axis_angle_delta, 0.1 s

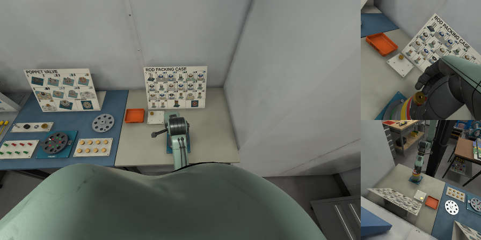R 401 318 191, 0 0 -100, 71 70 0, 36, tips 20 28 148, 30 83 150, 8 84 150, -13 48 80. Base. Head 34 58. Camera 86 40 945, 44 30 -85, 56 -83 0

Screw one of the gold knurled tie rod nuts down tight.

position: 0.1 -0.1 0.1; rotation: 0.00 0.00 1.00 10.5; thumb: 0.0 0.1 0.0; index: 0.1 0.0 0.0; middle: 0.0 0.0 0.0; ring: 0.0 0.0 0.0
base: 0.0 0.0 0.0
head: -0.1 0.0
